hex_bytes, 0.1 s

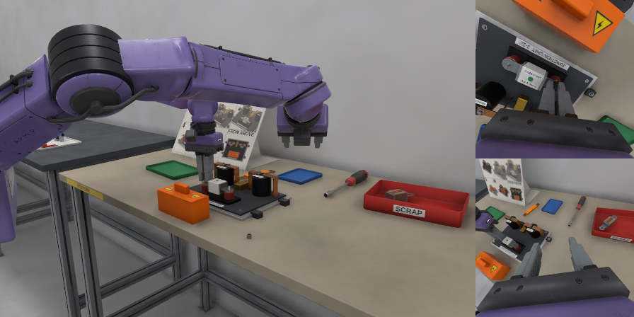R 135 176 825, 13 57 81, 99 0 -16, 54. L -96 316 1032, 0 100 0, -89 0 45, 9. Base. Camera 381, -1 25 97, 100 2 0

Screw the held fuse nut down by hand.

8008008008008008006BC800800800800800800FFA800800800
